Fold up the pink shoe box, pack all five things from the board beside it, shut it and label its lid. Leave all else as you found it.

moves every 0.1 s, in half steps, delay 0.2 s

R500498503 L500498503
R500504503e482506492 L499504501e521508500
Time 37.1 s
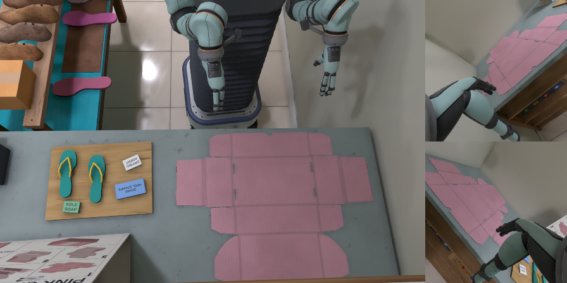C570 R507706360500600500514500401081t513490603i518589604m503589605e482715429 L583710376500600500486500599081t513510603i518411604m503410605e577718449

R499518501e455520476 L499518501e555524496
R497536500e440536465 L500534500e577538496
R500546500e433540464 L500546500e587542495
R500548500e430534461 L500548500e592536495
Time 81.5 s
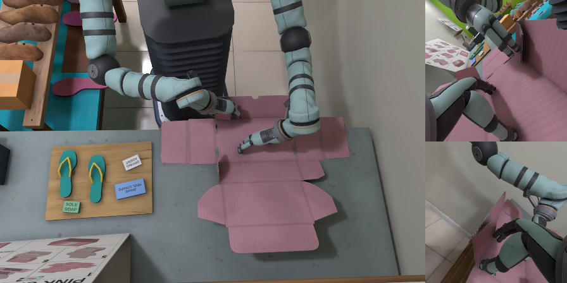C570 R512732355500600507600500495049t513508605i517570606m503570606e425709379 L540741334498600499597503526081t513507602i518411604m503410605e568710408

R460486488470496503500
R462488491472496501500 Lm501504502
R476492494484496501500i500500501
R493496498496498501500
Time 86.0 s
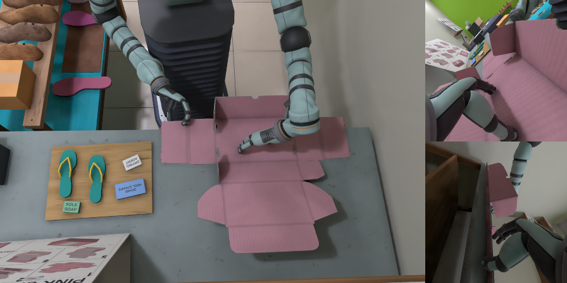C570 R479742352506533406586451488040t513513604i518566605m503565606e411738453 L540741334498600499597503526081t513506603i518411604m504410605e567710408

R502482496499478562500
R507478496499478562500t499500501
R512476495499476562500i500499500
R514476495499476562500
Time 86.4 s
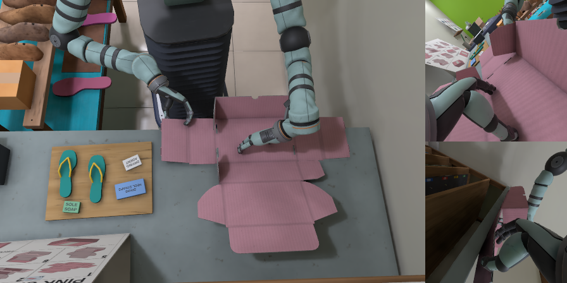C570 R479738351505533406600500505041t514513604i518566605m503565606e384723412 L539741334497600499597503526081t514507602i518411604m504411605e567710408

R514476495499476562500t498501500
R517478495499476562500t498502500
R520478495499478562500i501499500
R523480498499478562500
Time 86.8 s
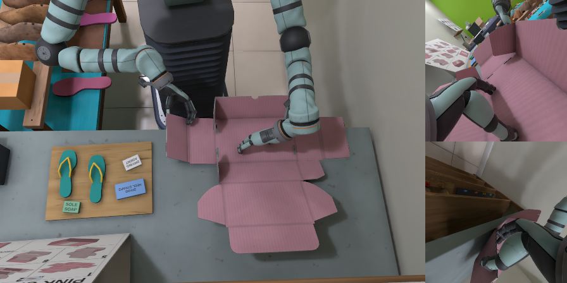C570 R481734350505533406587545520041t514513605i517566605m503565606e388709390 L539741334498600499597503526081t513507602i518411604m503410605e567710408

R524482500499478562500
R526482499501478561500t498501499i501498500
R527484500501478561500
R531486502499478562500t497500499
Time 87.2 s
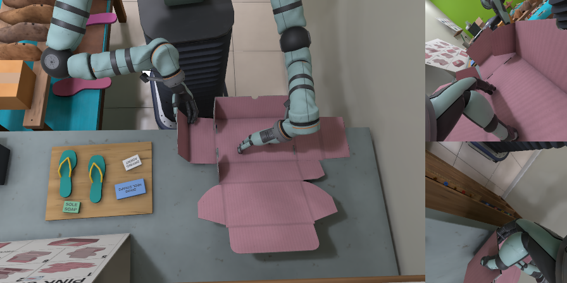C570 R485730349505533406553579530039t513514605i518566605m503565606e402699376 L539741334498600499597503526081t514507602i518411604m503410605e567710408

R532490503499478562500
R531494505499478562500
R532500506499478562500t497499500
R531502505501480552500
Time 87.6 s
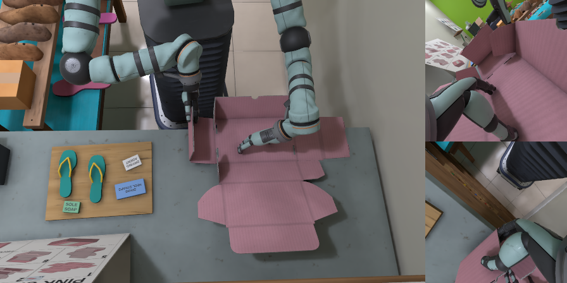C570 R491728350505533406506594533038t513514604i518564605m503565606e420690367 L539741334498600499597503526081t514507602i518411604m503410605e567710408

R511502503502496509500t496499500i500501500
R487502504502512463500t496499500
R474502501505520442500t497499500
R473500500504522438500 Lt499500500
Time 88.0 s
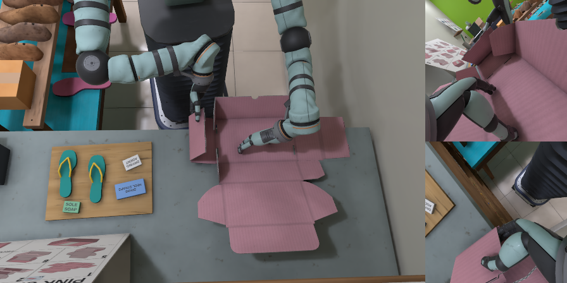C570 R493729350505533406491594533039t512514604i518564605m503565605e428687366 L540741334498600499597503526081t514506602i518411604m504410605e567710408

R477500499502522439500 Lm501504501
R480504499502520439500
R482506500502520439500t499500500e422546548
R481506503503520444500
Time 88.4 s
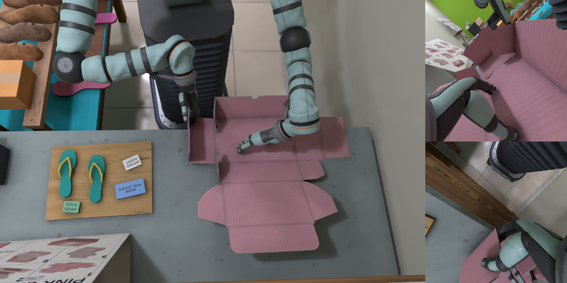C570 R487729349505534406545583532040t511513604i518565605m503565605e405696373 L539741334498600499597503526081t513507602i518411604m503410605e568710408

R489504502501512465500t501500500
hold
Lt500499500
hold
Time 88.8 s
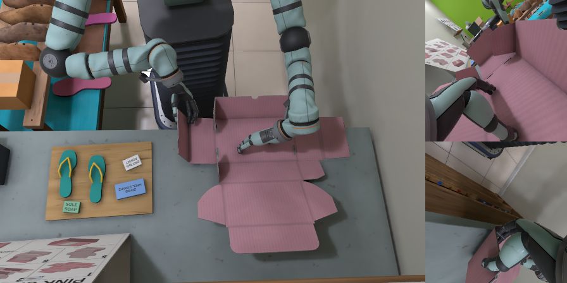C570 R484730349505534406569567528040t511513604i518565605m503565605e396702380 L539741334498600499597502526081t513507602i518411604m503410605e568710408

Rt501501500
hold
R501498501
hold
Lm501504502
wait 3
R494502505501508477500
R488506513502514458500
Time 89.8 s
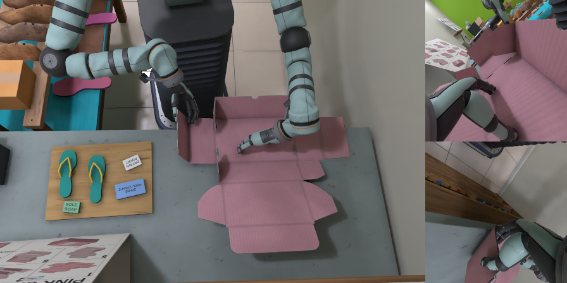C570 R484731350505534406569567528040t513513604i518565605m503565605e396703380 L539741334498600499597503526081t513506602i518411604m503410605e568710408

R487504530501512465500
R492502545500508479500
R496508547501508483500
R498516540501510477500
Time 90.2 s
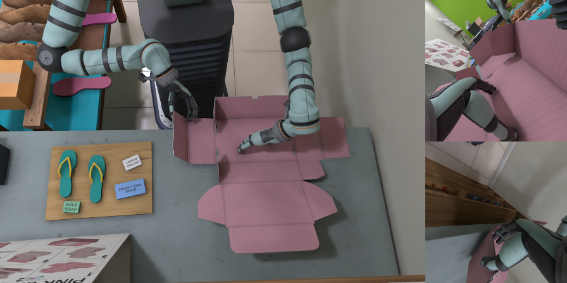C570 R482732354505534406584549522039t513513604i518565605m503565605e389710390 L539741334498600499597503526081t513506602i518411604m503410605e568710408

R500534527502516466500
R501552516504524456500
R502560514504526451500 Lm501505502
R504558510503524455500
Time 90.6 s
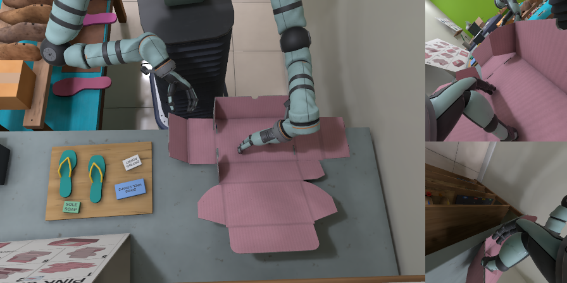C570 R481738361503535406595529514039t513513604i518565605m503565605e387720404 L539741334498600499597503526081t513506602i518411604m503410605e568710408

R503540492502516469500
R503518470501508483500
R505504458 Lm501505502
R508496455
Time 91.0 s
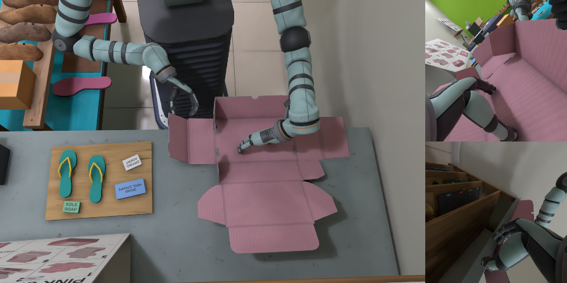C570 R482748362499538407600503500039t513513604i518565605m503565605e388727417 L539741334497600499597503526081t513506602i518411604m503410605e568710408

R507474469e505486463
R505452485e501484465
R512442495503500500500e506488468
R520440495506500497500
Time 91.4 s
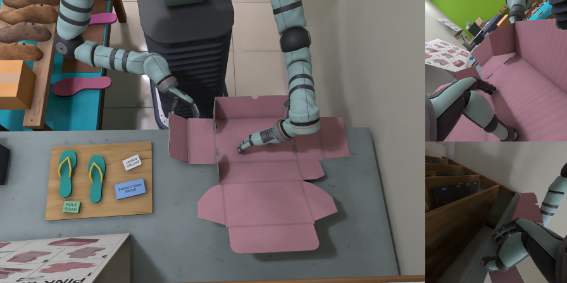C570 R483745354499538407600500499039t513513604i518565605m504565606e390725410 L539741334497600499597503526081t513506602i518411604m503410605e567710408

R530440495510500491500 Lm501505501
R534444493514500482500
R536456492517500477500
R533466489519498473500m499501499
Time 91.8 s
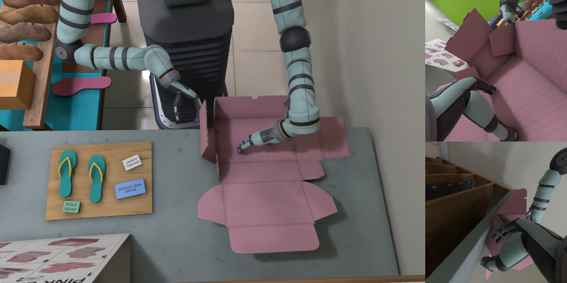C570 R488733353501543410600496499039t513513604i518565605m504565605e395724404 L539741334497600499597503526081t513506602i518411604m503410605e567710408

R532474488517496468500
R525484489514496471500
R504500499503500495500m500502500
R482514510493502519500m500500501
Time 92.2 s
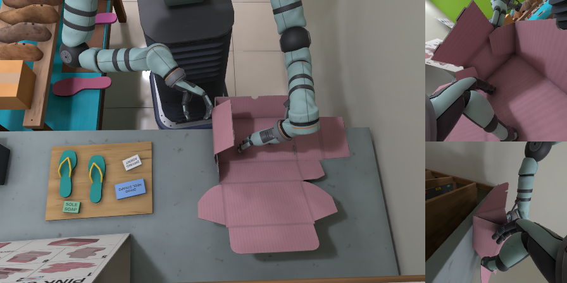C570 R496727350513553416597475499039t513513604i518565605m503565605e398724402 L539741334498600499597502526081t513507602i518411604m503410605e567710408

R471522518488502529500i500501500 Lm501505502
R468524521488502529500m501500501
R466522528493502522500m501500500
R468520536498502515500
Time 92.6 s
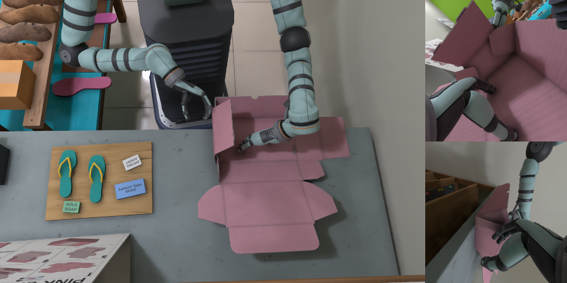C570 R491730353506550414599487499039t513513604i518565605m503565605e395724404 L539741334498600499597502526081t513507602i518411604m503410605e567710408

R476506548505500509500e482502522
R487492552511500503500e488502516
R495492534e497504511
R499496511503500500500e498502504
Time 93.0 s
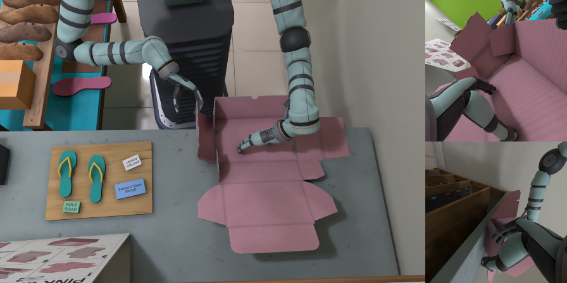C570 R485733360501550413600496499039t513513604i518565605m504565605e391725408 L539741334498600499597503526081t513506602i518411604m503410605e568710408

hold
hold
hold
hold
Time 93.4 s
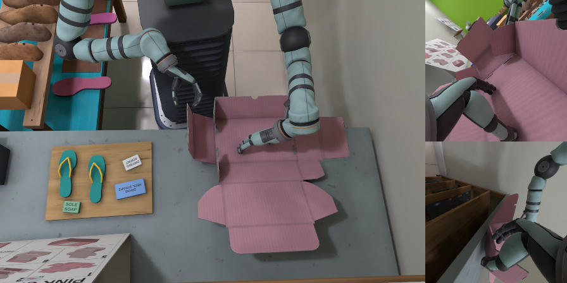C570 R485733365501553415600497499039t513513604i518565605m504565605e391725409 L539741334498600499597503526081t513506602i518411604m503410605e567710408

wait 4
R530464500523500501500t500498500i500502500m500502500 L500504508t499495503i500502500
R561432502547500501500t500493500i500507500m500507500 L499498511t499488503i500507501m500508500
R574422501554500503500t500487500i500513500m500512500 L508494512t500490502i500512501m501512500
R577424499552498504500t500483500i500516500m500516500e638478423 L516492512t500488500i500514501
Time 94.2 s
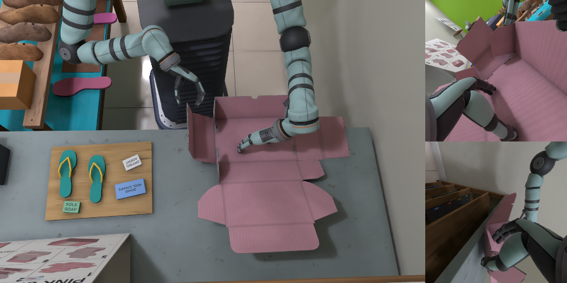C570 R489728364500563422600497498041t513513604i518566605m504566605e395726406 L539741335498600499597502526080t513504604i518412605m503411606e568710409

R583442491549498501500t500484500i500514500m500518500 L525492513i500512500m500511500
R587464481548500500500t500488498i500509499e597442432 L531494510t500499500i500504500m500505500
R589478471547502498500i500506498e567420424 L532496509t500499500i500504500m500505500
R586486458544504498500t500497499e547408426 L532498509t500498500i500503500m500501500
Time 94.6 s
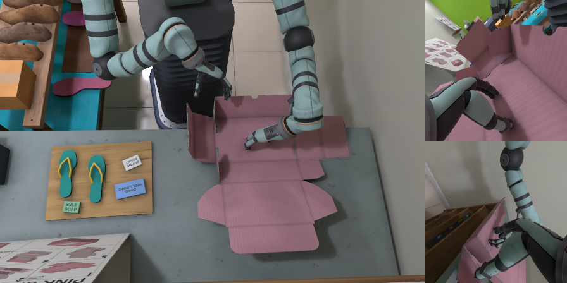C570 R509715363499590456600500498081t513492604i518586605m504587606e429718387 L544740337499600500597501526052t513492605i518428605m503426605e571710411

R571496439537512496500e537420445 L532498509t501485498i500510499m500504499
R557504422530518495500e532432461 L532496509t500501500i500501500m500501500
R542514412526522493500e526442472 L533496510t500503500i500498500m500502500
R528526408520526493500e525454483 L533496510m500501500
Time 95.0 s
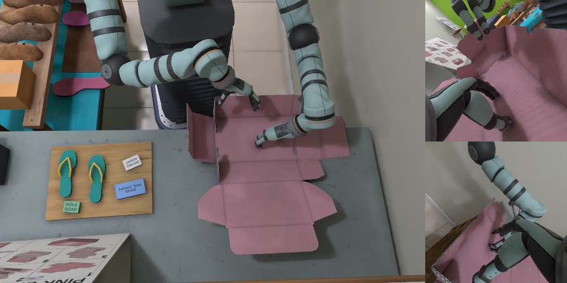C570 R526714351497599484600502490081t513489603i518585605m504589606e439700374 L552740338499600500597501526040t513485604i518435605m503429605e575710413

R517546423512522495500e526484499 L533496510
R512568447504514496500e523510511 L531496510
R507584472502508496500 L518496505
R501588486
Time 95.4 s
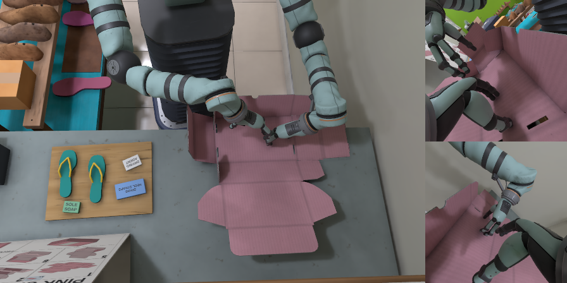C570 R532722337498600497597501477081t513489603i518585605m504589606e445693372 L559740340499600500597501526048t513491605i518430605m503430605e578709414

R495572494 L497496503
R492548500
R494534500497500500500
R496528501
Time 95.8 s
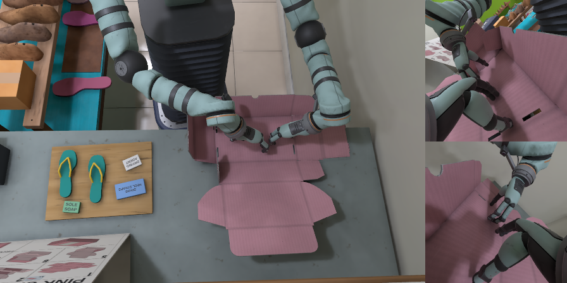C570 R533739334499600497597500475081t513489603i518585605m504589606e447700376 L561740340499600500597501526049t513491605i518430605m503430605e579709414

R496520501
Ri500504499
Ri500505498
hold
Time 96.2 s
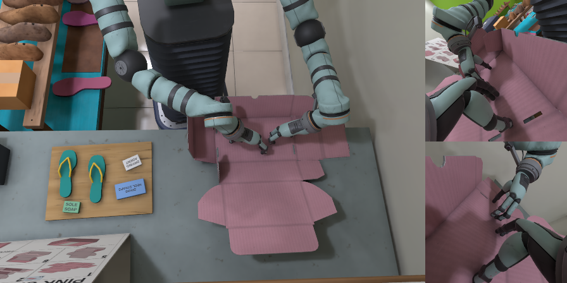C570 R533741334501600496597498475081t512489603i518586605m503590604e447701377 L560739341500600500597500526049t513491605i518430605m503430605e579709414

Ri500504498
hold
Ri500505498
Rm500501502 L501498499
hold
Rt501501500i500501499
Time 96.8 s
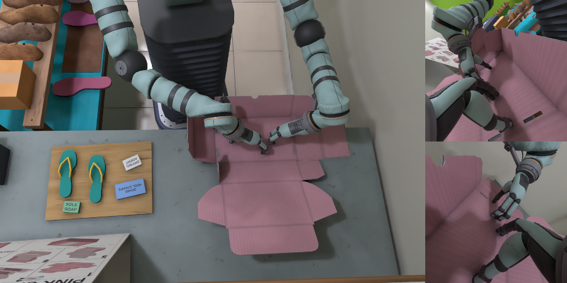C570 R533741334501600496597498475081t513489603i518589604m503589604e447701377 L560739340499600500597500526049t513491605i518430605m503430605e578708414

Rm501501502
Ri501500500
Rt501502501i500502500
hold
Rt500502500
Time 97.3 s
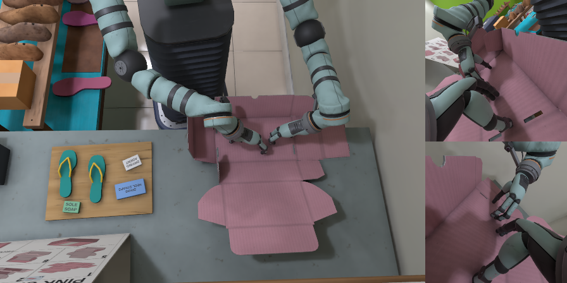C570 R533741334502600496597497475081t513489603i518587605m504590605e447701377 L560739340500600500597500526049t513491605i518430605m503430605e578708414

hold
Rm500501501
Rt500502500
Rt501504501
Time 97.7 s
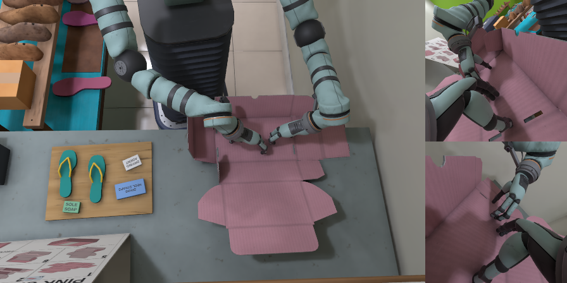C570 R533741334502600496597497475081t513489603i518589604m504590606e447701377 L560739340500600500597500526049t513491605i518430605m503430605e578708414

Rt501505501
Rt501506502
Rt501507502
Rt501507502
hold
Rt501506501
Rt500505500 L503494500500498500500
Rt500504500 L515470502501490501500
L528448504504482504500
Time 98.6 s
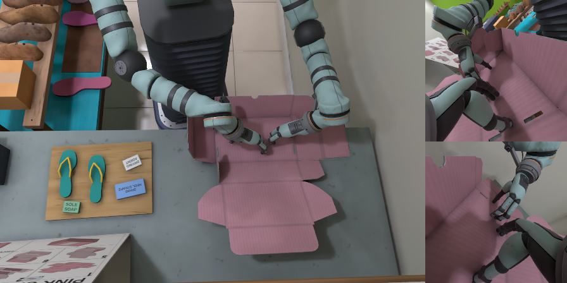C570 R533741334502600496597497475081t513491603i518589604m504590605e447701377 L560739340500600500597500526049t513491605i518430605m503430605e578708414

Rt500502500 L532454503509470508500
Rm500499500 L531472505512458511500e518498514
L529482506513452512500
L528488504515450514500
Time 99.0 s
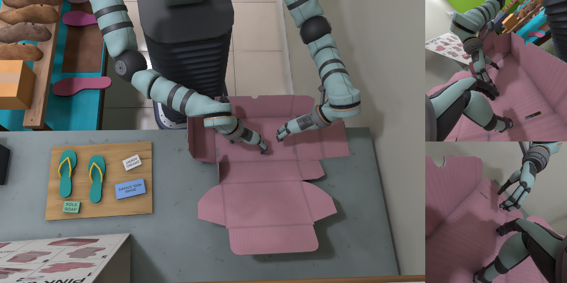C570 R533741334501600496597498475081t513492603i518589604m503590605e447701377 L565731341497600503592502539049t513491605i518430605m503430605e583706416

L528490504515450514500
L527488506513450512500
L527488503513448515500
Rm500500502 L528492502513448515500
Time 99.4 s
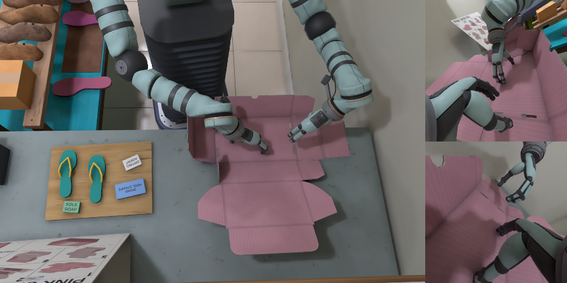C570 R533741334501600496597498475081t513491602i518589604m503590604e448701377 L571728343484598511571504571049t513491605i518430605m503430605e587707421

L527494500512450516500e507512520
Rm500499502 L527496497512452519500
L527500494512454522500
L526500490507454523500
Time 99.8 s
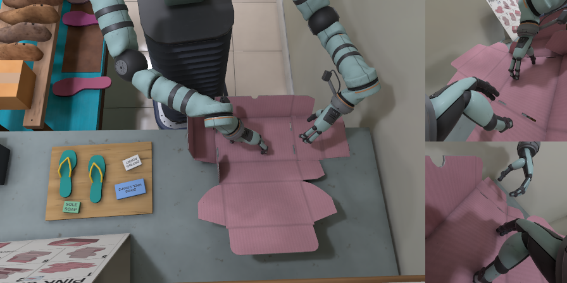C570 R533741334501600496597498475081t513491602i518589604m503590605e447701377 L577726343466594510533502594049t513491605i518430605m503430605e591709428

L525504486504454526500
L525508483504454529500
Rm500499502 L525512480503456530500
L524514476500456533500
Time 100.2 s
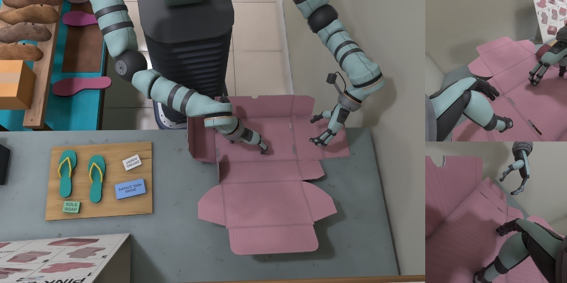C570 R533741334501600496597498475081t513491602i518589604m503590605e447701377 L581726341449586502503500600049t513491605i518430605m503430605e591711431

L521516476498456534500e476526506
L523516477500456533500e473526506
L520514474500458533500
L516516470498460531500
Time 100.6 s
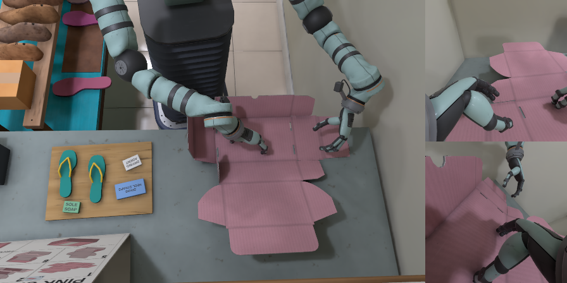C570 R533741334501600496597498475081t513491603i518589604m503590605e447701377 L587729335430569479466494594049t513491605i518430605m503430605e586717433

L512522460496466528500
L507526451493474525500
Rt501503500 L502530445489478523500
Rm501500501 L496526447489484521500
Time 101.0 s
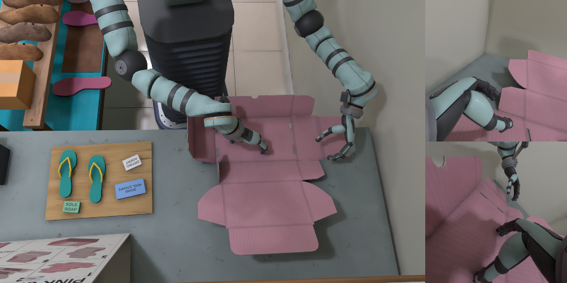C570 R533741334501600496597497475081t513491603i518589604m503590606e447701377 L590732328425553460446486583049t513491605i518430605m503430605e582719432

L479510468491496516500
Rt501502501 L465490491494506511500
L462472512495508507500
L460462525497510503500
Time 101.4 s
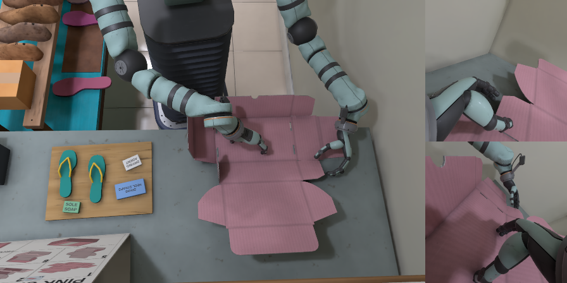C570 R533741334501600496597498475081t513492602i518589604m504590605e447701377 L589736318422537449440482578049t513491605i518430605m503430605e576719425

L453460531i499504500m501504500
L447466531i498509500m501507500
L443472527m501508500
L437484519i498502500m501510500
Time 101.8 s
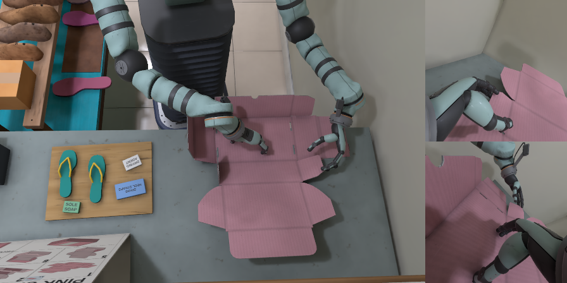C570 R533741334502600496597497475081t513491603i518589604m503588605e447701377 L581729323419534452444483581052t513491605i519428605m503425605e576723430

L432498505m502514500e467520505
Rm501502500 L431512489i497497500m502519499
Rt501502500 L433528479i497494501m502523499
L443536476i496490501m501523498
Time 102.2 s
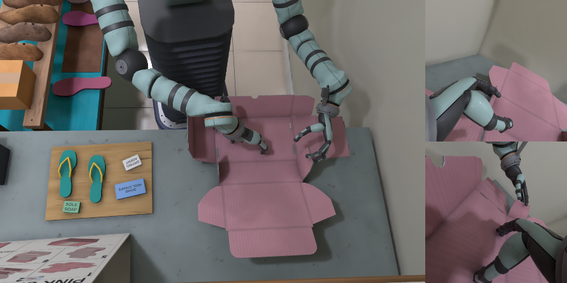C570 R533741334501600496597498474081t513492603i518589604m503589605e447701377 L570724327420534451444484581052t513492605i520437605m503417605e571727435

Rm501501501 L459534478i498495500m500511498
L468534483i500498500m500504499
L481520490i501500500m499500500
Rm500500501 L497502500m499496501
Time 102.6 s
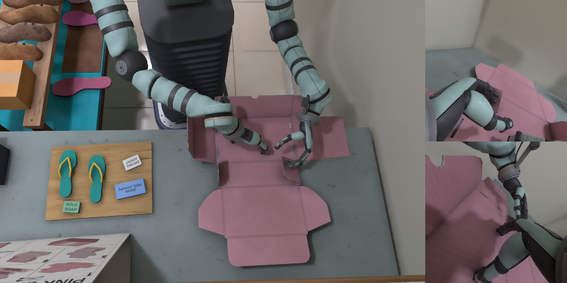C570 R533741334501600496597498474081t514493603i518589604m504590605e448701377 L557731322419534453445483582043t513492605i516430606m504441604e563729432

L519480512m499494501
Rm501500501 L541458522m499493501
L560456525m500493501
L571468522500504494500m500494501
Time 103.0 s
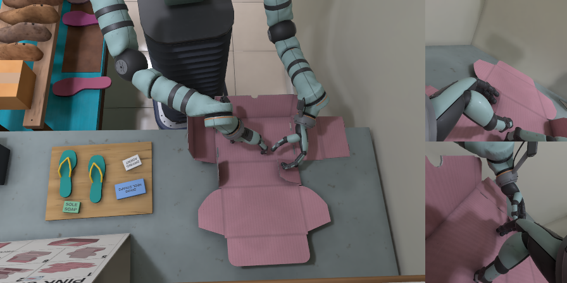C570 R533741334501600496597498474081t513493603i518589604m504590605e448701377 L557731322419534453445483582044t513491605i517430606m504439604e564729432

L571482522505516479500e558470499
L569490524509526465500e564460491
Rm500500502 L565492525510532457500
L560494525508530458500
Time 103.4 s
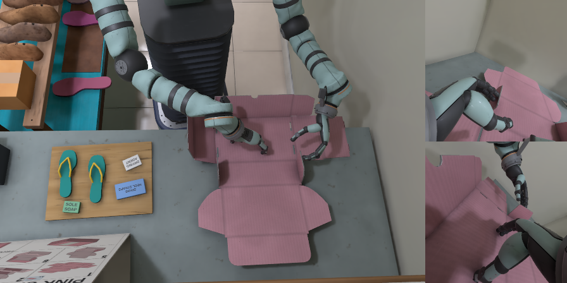C570 R533741334501600496597498475081t513493603i518589604m504590605e448701377 L571724328419541458448485584048t513491605i517430606m503431605e575725434

L536494516506518473500
L512496505
Rm500500501 L501498499501502499500
Rt500501500
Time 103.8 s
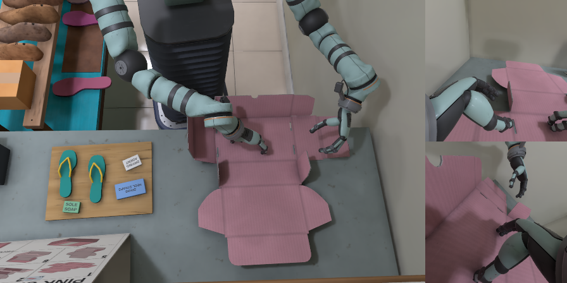C570 R533741334501600496597498475081t513493603i518589604m503590606e447701377 L583724334427564476463492592048t513491605i517430606m503431605e587716433

hold
L500500500
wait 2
L499502499
hold
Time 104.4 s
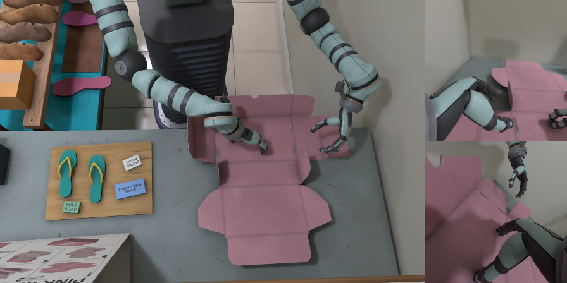C570 R533741334501600496597498475081t513492602i518589604m503590606e447701377 L583724334427564477463492593048t513491605i517430606m503431605e587716433

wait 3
Rm501500500
hold
L507498505499504493500
L520500520497516473500
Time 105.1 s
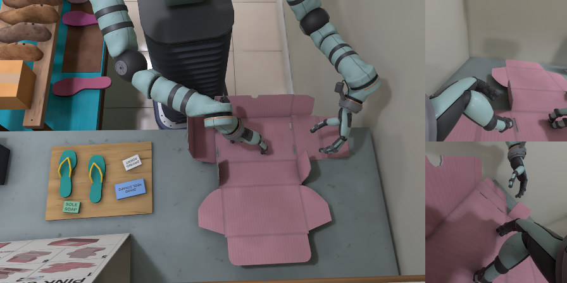C570 R533741334501600496597498475081t513492602i518589604m503590605e447701377 L583724333427564477463492593048t513491605i517430606m503431605e587716433

L528504534495524459500
L526508541491526451500
L520510544489524451500
Rm500500502 L516512545487524453500
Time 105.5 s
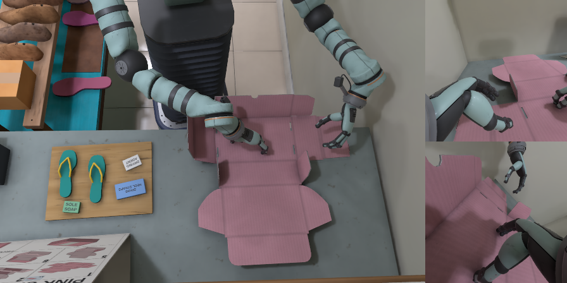C570 R533741334501600496597498474081t513492602i518589604m504590604e448701377 L589726340445582483477504597048t513491605i517430606m503431605e591715437

L516512545484526452500e502516544
L516514545486526451500e499516547
L516516548487524453500e500516551
L516516550485522457500
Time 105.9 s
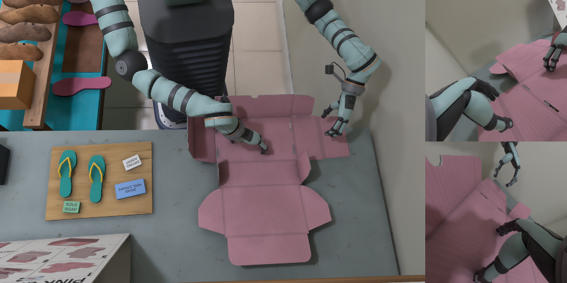C570 R533741334501600496597498475081t513492602i518589604m503590605e448701377 L593729349471594482497518598048t513491605i517430606m503431605e592717445

L511516557482520465500
L506516575480514480500
L500516594476508494500e463528608
L494516602476506503500e447526615
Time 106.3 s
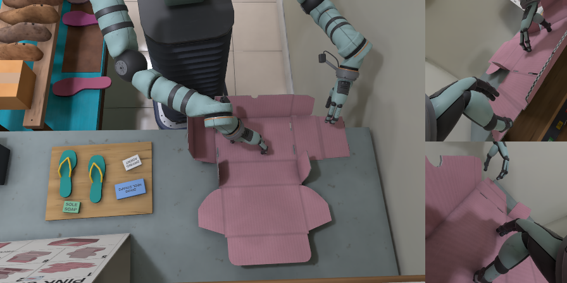C570 R533741334501600496597498475081t513492602i518589604m503590605e447701377 L596733361496596472519528594048t513491605i517430606m503431605e591721459

L483518583478506506500e444520593
L465522536486508505500e454520544
L456520493494512503500e472518501
Rm502500501 L461512471500516500500e497508476
